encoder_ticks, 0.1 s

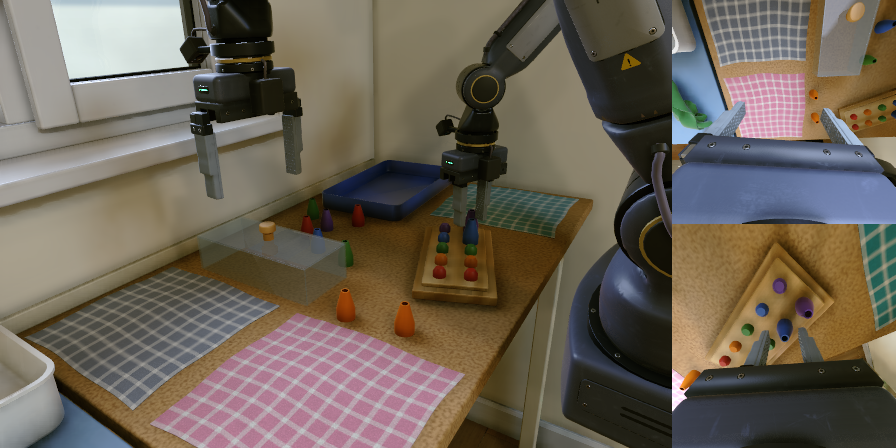R joints -26 38 -7 111 -22 40 56, 408 -77 77, 0 0 -100, -30 -96 -1, 41. L joints 5 22 -1 83 -20 74 -1, 486 323 236, 0 0 -100, 0 -100 0, 110. Torso joints 505. Base. Camera 24 669 397, 64 -67 -37, -73 -68 -4
1748,2481,1967,3311,1794,2505,2685,41,2103,2295,2031,2996,1818,2887,2040,110,505,0,0,2048

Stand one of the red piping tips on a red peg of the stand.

1750,2475,1968,3244,1817,2574,2687,42,2103,2296,2032,2995,1818,2887,2040,110,505,0,0,2048
